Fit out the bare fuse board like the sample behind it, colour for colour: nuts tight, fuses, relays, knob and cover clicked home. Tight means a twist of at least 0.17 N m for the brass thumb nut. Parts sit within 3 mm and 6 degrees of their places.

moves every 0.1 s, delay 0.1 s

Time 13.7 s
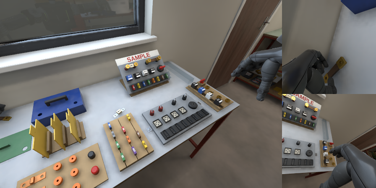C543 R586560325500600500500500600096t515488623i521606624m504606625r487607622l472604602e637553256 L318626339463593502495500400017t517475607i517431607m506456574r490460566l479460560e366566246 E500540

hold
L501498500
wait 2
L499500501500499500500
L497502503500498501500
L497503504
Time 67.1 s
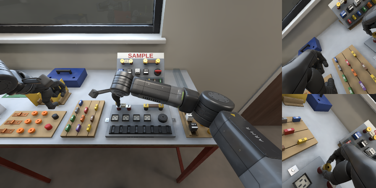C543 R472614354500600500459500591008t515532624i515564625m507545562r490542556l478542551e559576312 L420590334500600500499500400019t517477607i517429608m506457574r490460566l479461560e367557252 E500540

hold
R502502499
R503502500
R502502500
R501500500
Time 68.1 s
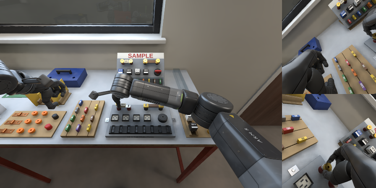C543 R472616354499600500471499596008t515532624i516565625m507545562r490542556l478542551e556577311 L420590334500600500499500400019t517477607i517429608m506457574r490460566l479461560e367557252 E500540

R501500498500544500500
R501500498499545500500
R501501498499542500500
R501501498500529499500
hold
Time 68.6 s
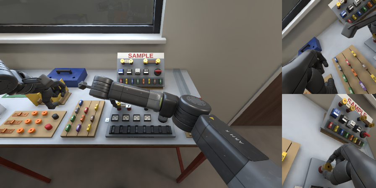C543 R472616354499600500538500592008t515532624i516565625m507545562r490542556l478542551e538578308 L420590334500600500499500400019t517477607i517429608m506457574r490460566l479461560e368557252 E500540

R502500498
hold
hold
R501499499500500500500
hold
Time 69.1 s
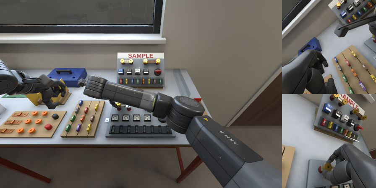C543 R472616354500600501544499590008t516532624i516565625m507545562r490542556l478542551e537577308 L420590334500600500499500400019t517477607i517429608m506457574r490460566l479461560e368557252 E500540

hold
hold
R501499499
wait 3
Rt501511497i502488497
Rt500503499i500496499
Rt500499500i500501500
Rt500499500i500501500
Rt500498500i500502500
Rt500498500i500502500
Rt500492500i500506500m500499502r500499502l500499501
Rt500488500i500510500m500498507r500499504l501498503
Ri500507500m500498507l501498506
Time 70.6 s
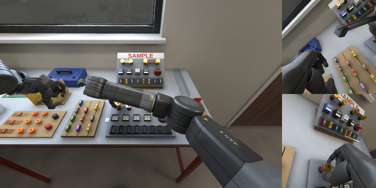C543 R472616354500600501544500590020t516524624i515573625m507544565r490541558l478541552e537577308 L420590334500600500499500400019t517477607i517429608m506457574r490460566l479461560e368557252 E500540

Rm500499507r500499506l500499504
Rm499500505
Rm499501504r500499505l500500502
R501498502500498500500t500497500i500502500r500500502
R502499515500492500500t500492500i500508500r500500502e505488504
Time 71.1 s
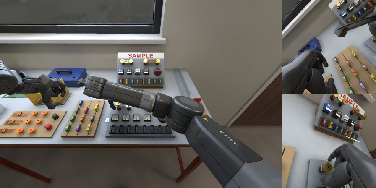C543 R472616354500600501543500590028t515517624i515577625m506544573r490540565l478540557e537577308 L420590334500600500499500400019t517477607i517429608m506457574r490460566l479461560e368557252 E500540

R502499527499485500500m500500501l501500501e509478508
R501498531499480500500l501500501e510475508
R498497525500479500500e510480506
R503497519501479500500l500500501e515483506
R509499512501480500500t497506500
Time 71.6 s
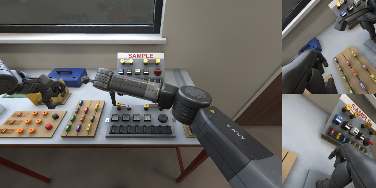C543 R472615366501600500515500599044t520505624i515584625m506544574r490540566l479540559e542568312 L420590334500600500499500400019t517477607i517429608m506457574r490460566l479461560e368557252 E500540

R513499503500485501500t494506500l500499501
R516498496500491500500t491506500
R518495495t487502500
R516492494500497500500t487495500
R510494483t490493500
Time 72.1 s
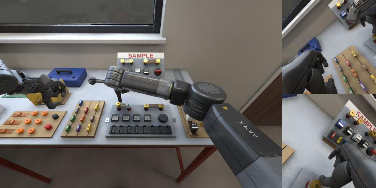C543 R477614366500600500501500600036t514513624i515584625m506544574r490540566l478539560e552567313 L420590334500600500499500400019t517477607i517429608m506457574r490460566l479461560e367557252 E500540

R502497474t499496500
R490504476t503498500
R482507489
R480506502
R483502510t501500500
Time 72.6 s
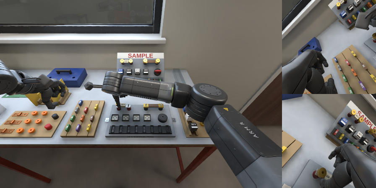C543 R473615360500600500500500600040t514509624i515584625m506544574r490540566l478539560e550569313 L420590334500600500499500400019t517477607i517429608m506457574r490460566l479461560e368557252 E500540

R490499516e482494498
R498498519t502504501
R508499519t502507501
R515500515t499510501
R519500506t496511500
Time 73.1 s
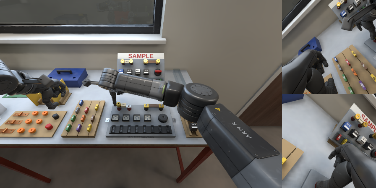C543 R471616367500600500500500600044t523505625i515584625m506544574r490540566l478539560e546568312 L420590334500600501499501400019t517477607i517429608m506457574r490460566l479461560e368557252 E500540

R520499498t491509500
R520495496t487506499
R517492494t485498500
R510492483t491494499
R502496475t499495500
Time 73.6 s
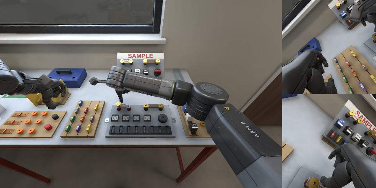C543 R478614365500600500500500600035t512514624i515584625m506544574r490540566l478539560e553567313 L420590334500600501499501400019t517477607i517429608m506457574r490460566l479461560e367557252 E500540

R492502478t503495500
R484506489
R481506501
R483503510
R490500516e482495499
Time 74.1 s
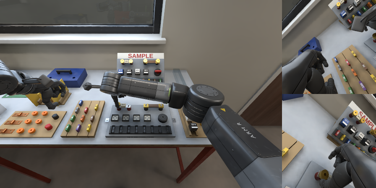C543 R471616361500600500500500600044t513505624i515584625m506544574r490540566l478539560e548569312 L420590334500600500499500400019t517477607i517429608m506457574r490460566l479461560e368557252 E500540

R498498518t503504501
R508498518t502508501
R516499515t499511501
R520499507t496513500
R521498498t491511500
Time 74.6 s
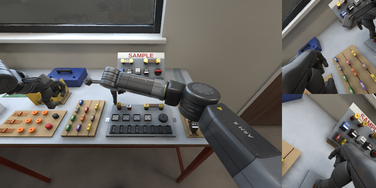C543 R472615367499600500500500600042t528507624i515584625m506544574r490540566l478539560e548567313 L420590334500600500499500400019t517477607i517429608m506457574r490460566l479461560e368557252 E500540

R522494497500500499500
R521492496t484502500
R513493483t484495500
R502498472t495494500
R490505475t500494500
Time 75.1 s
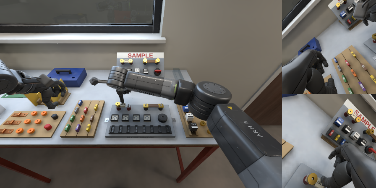C543 R478613361500600500500500600034t511514624i515584625m506544574r490540566l478539560e554568313 L420589334500600501499501400019t517477607i517429608m506457574r490460566l479461560e367557252 E500540

R483508488t504495500
R480507502t503497500e477498498
R483502511e477496498
R490498516
R498498518
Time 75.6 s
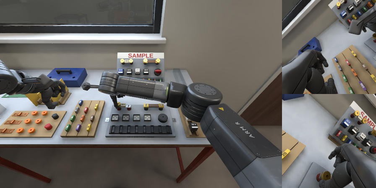C543 R470616361501600499500501600044t515505624i515584625m506544574r490540566l478539560e547568312 L420590334500600500499500400019t517477607i517429608m506457574r490460566l479461560e368557252 E500540

R508498518t500505500
R515498516t499510500
R520498508t495512500
R521497500t490514500
R521493498t487511500
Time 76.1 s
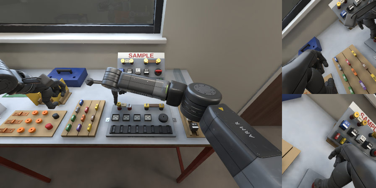C543 R474616365500600499501501600042t530507624i515584625m506544574r490540566l478539560e550568313 L420590334500600500499500400019t517477607i517429608m506457574r490460566l479461560e369557252 E500540

R522490498t484509501
R520490490t480506501
R514493480t471505501
R504501480t466501500e501499500
R493508490t465501499
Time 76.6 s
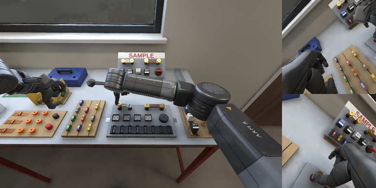C543 R477613360500600500502500600034t515515625i515584625m506544574r490540566l478539560e555568313 L421589334500600501499501400019t517477607i517429608m506457574r490460566l479461560e368557253 E500540

R481508501t487499498
R480503510t505495501
R487500516t512495502
R495500518t516499502
R505499518t517507502
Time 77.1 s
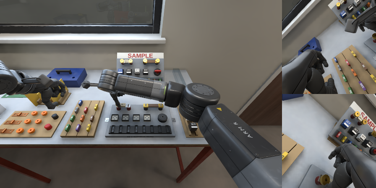C543 R470616364501600499500501600051t500498622i515584625m506544574r490540566l478539560e545568313 L419589334500600501499501400019t517477607i517429608m506457574r490460566l479461560e367557252 E500540

R512499516t520514502
R515499509t520520502
R512499502t520523501
R507500498t520523500
Rt518523499
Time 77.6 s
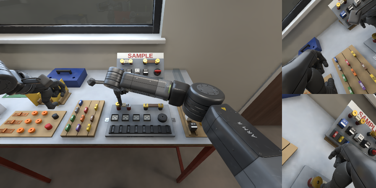C543 R475615365501600499499501600048t512501624i515584625m506544574r490540566l478539560e550568313 L419589334500600501499501400019t517477607i517429608m506457574r490460566l479461560e367557252 E500540

Rt516523498
Rt515524498
Rt515525498
R501501498501498501500t514525498
R505500489501492501500t513521499i500499500
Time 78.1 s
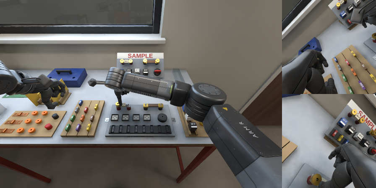C543 R476615365501600498498502600044t515505624i515584625m506544574r490540566l478539560e551568314 L419589334500600501499501400019t517477607i517429608m506457574r490460566l479461560e367557252 E500540

R502500481501486501500t503507501i499495500e522500501
R495501477501482501500t498499500i500494500e517499501
R490502478501480500500t495492500i500490500
R492501483501479500500t496501500i500499500
R496499489501479500500t499511500i501495500m500500498r500500499l501500499
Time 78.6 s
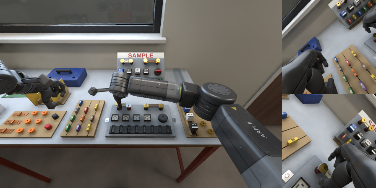C543 R474616355501600500469500595035t516510624i515576625m506544574r490540566l478539560e559568313 L420590334500600500499500400019t517477607i517429608m506457574r490460566l479461560e368557252 E500540

R498499493500478501500t500503500i500497500m501500500r500500501l501500500
R499499497500483501500t500504500i500495500
Rt499504500i499496500m500500501r500500501
R500498499t500504500
Rt500504500
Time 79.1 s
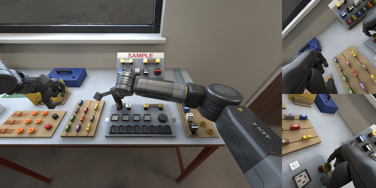C543 R473616354500600500449500586023t515519624i515571625m506543574r490540566l479539560e563569313 L420589334500600500499500400019t517477607i517429608m506457574r490460566l479461560e367557252 E500540

Ri500496500r500500499
R502498502500501500500t500505499i501494499
R503496512500504500500t500499500i500500499
R503494523500508500500t500492500i500511500
R503492530500510500500t500487501i500517501
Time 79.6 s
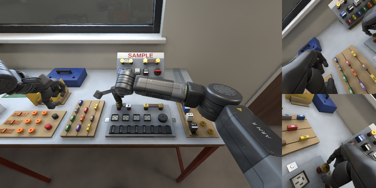C543 R473615358500600500453500588024t516519624i515571625m506544574r490540566l479539559e561569313 L420589334500600500499500400019t517477607i517429608m506457574r490460566l479461560e367557252 E500540

R505492525500511500500t499490500
R508494505500515501500t498496500i500507500e496493501
R507498485500518501500t498500500
R499503481501520500500t500501500
R490507490501521500500
